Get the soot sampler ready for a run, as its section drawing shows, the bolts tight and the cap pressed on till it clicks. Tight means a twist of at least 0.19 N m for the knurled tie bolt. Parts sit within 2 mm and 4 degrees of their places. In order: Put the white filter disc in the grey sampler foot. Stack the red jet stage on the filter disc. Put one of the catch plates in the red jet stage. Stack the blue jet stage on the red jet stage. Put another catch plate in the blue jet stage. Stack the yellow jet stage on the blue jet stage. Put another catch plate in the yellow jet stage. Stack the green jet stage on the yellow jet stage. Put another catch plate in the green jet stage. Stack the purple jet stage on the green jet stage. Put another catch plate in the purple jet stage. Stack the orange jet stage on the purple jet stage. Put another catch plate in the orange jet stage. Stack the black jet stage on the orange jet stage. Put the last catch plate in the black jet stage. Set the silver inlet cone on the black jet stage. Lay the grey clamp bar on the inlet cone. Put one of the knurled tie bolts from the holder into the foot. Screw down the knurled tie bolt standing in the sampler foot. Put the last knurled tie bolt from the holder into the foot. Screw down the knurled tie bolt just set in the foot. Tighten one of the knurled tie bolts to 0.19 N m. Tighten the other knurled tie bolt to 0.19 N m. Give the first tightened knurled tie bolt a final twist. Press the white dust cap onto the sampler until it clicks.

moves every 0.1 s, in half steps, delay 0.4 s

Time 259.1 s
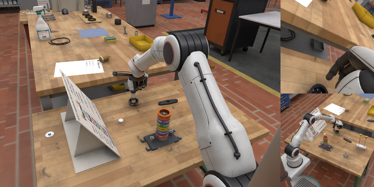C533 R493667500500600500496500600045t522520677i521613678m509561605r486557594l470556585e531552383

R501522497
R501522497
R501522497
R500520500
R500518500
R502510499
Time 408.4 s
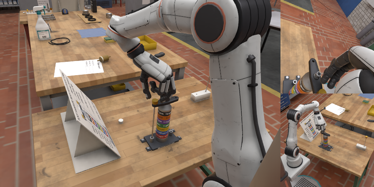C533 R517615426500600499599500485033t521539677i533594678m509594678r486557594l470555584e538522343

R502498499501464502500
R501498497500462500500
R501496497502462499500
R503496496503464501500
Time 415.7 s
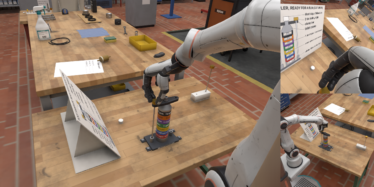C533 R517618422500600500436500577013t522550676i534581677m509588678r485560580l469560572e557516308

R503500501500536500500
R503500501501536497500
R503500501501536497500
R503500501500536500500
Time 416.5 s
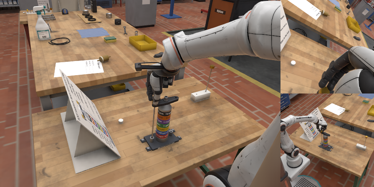C533 R516618422500600500486500599013t522550676i534582677m509588678r486561579l469560572e561517301

R505500502501538497500
R505500502499538498500
R505500502500538500500
R505500502500538500500
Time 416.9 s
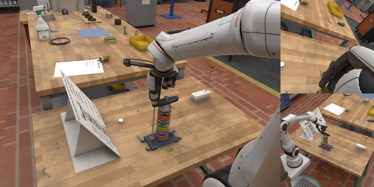C533 R516618423500600500515500599013t522550676i534581677m509587678r486561579l469560572e561517304

R505500502499538498500
R505500502497540499500t500523492i498492497
R505502502497538499500
R506502499497538499500
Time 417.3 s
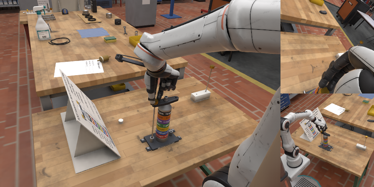C533 R515618424500600501542500591013t522549676i534581677m509587678r486561579l469560572e560516309

R506502499499538498500
R506502499499538498500
R506502499497538499500
R506502499497540499500
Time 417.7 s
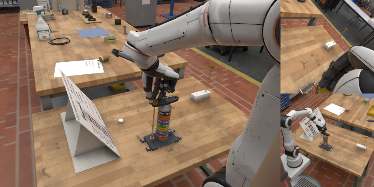C533 R515618424500600500566500575013t522549676i534581677m509586678r486561579l469560572e555516316

R506502499497538499500
R506502499497538499500
R506502499497538499500t500524491i498493498
R506502499497538499500
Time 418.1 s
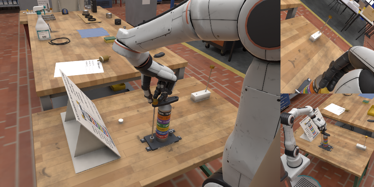C533 R516618425500600501585500553013t522549676i534580677m509586678r486561579l469560572e550516323

R506502499498538501500
R506502499498540501500
R507502496496540500500
R505502497496538500500
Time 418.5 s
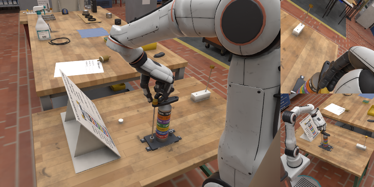C533 R516618426500600501596500527013t522549676i533580677m509586678r486561579l469560572e544518331

R505502497498538501500i499495498m500490495
R507502496498538501500t500518494i499497499m500492497l500499501
R507502496498538501500t500513496i500499500m500494498r500499502l501499502
R505504497496538502500t499508498i500502501m500497499r500499503l501498503
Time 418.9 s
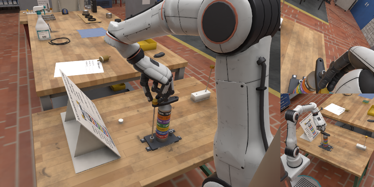C533 R516618426500600501600500498012t521549676i533580677m509586678r486561579l469560572e540520338

R504506495496538502500t501504499i501503501m500499500r500498505l501498504
R505506497498538501500m500499499r500498505l501498504
R504506495498538501500i500501500r500498504l501499504
R503506496496538502500r500499503
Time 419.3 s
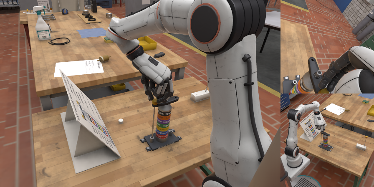C533 R517617427500600501595500470011t520550676i533579677m509585677r486561581l469559573e537523345

R503506496496538502500m500499500
R503506496498538501500l500500501
R504506495498538501500r500500501
R504506495498538501500t502505499i500499500
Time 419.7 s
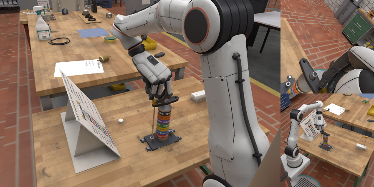C533 R518617427500600501583501445013t520549676i533582678m509586677r486558586l470557578e536525351

R503506496496538502500
R503506496497538504500
R503506496499540503500
R503506496498538501500
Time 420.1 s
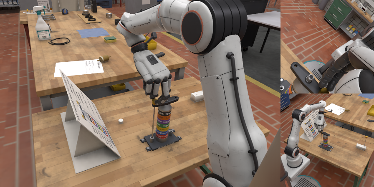C533 R519617427501600501564500423013t520549676i533582678m509586677r486558588l469557579e536528356

R503506496498536501500
R503506496499538503500
R503504496499534503500
R503504496497526504500
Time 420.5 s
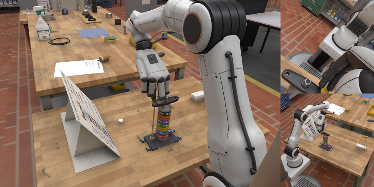C533 R519617426501600501539501408013t520550676i533582678m509586677r486558588l469557580e538529359

R501506497499516503500
R501504497499508503500
Rt503505499i500499499
hold
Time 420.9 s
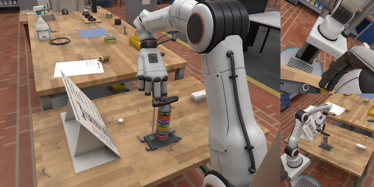C533 R520617426501600501515500401013t520550676i533582678m509586677r486558588l469557580e540530361

hold
Rt501502500m500499500
Rt499500500i500500501m500500501
Rt500499500i500501501m500501500
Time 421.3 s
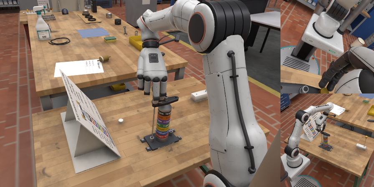C533 R520617426501600500509500400012t521550676i533581677m509587677r486558588l469557580e541530361

Rt500498500i500502501m500502500
Rt500497500i500503500m500503500
Rt500497500i500504500m500504500
R501502497t500492500i500510500m500508500r500500502l500499502
Rt501491500m500506500r500500503l500500502
Rt501493500m500502500l501499503
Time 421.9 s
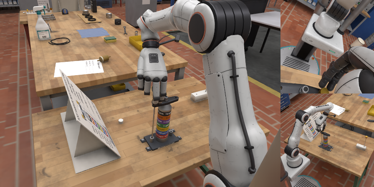C533 R520617426500600500509500400016t520548676i534583678m509588678r486558588l469557580e541530361

Rt501498500r500500503
Ri500501500l500500502
Rr500499502l500500502
hold
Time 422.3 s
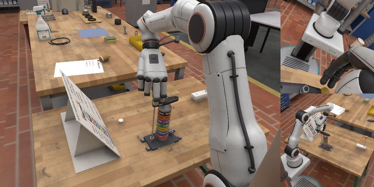C533 R520618426500600500509500400033t521539676i534592678m509595678r486558590l469556581e541530362

hold
R502492499500498500500t500495500i500506500m500505500
R502480499500496500500
R502462499500492500500
R502448499500488500500i500501500
R507448508500478500500
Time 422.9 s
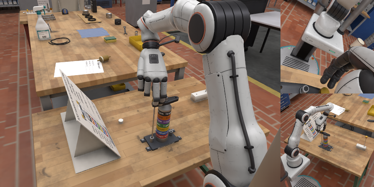C533 R520618426500600500509500400034t521539676i534594678m509594678r486557593l470555584e541530362

R513456516500470500500
R517472523499466498500t500500501
R521484525499466498500
R521490525499464498500
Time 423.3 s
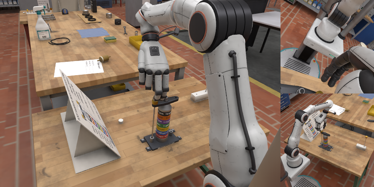C533 R520609426499600500517500401044t521534676i534599678m509599678r486557593l470555585e541529360

R522488524502464499500
R522488524502464499500
R521488525501464497500
R521488525501464497500
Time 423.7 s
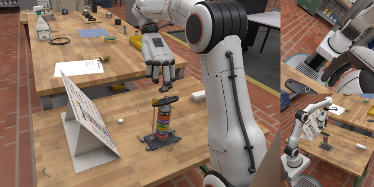C533 R523603432499600499541500409044t521534677i534599678m509599678r486557593l470555585e539530361

R522490524502464499500
R522488524502464499500
R523488526502464499500
R525492529502464499500
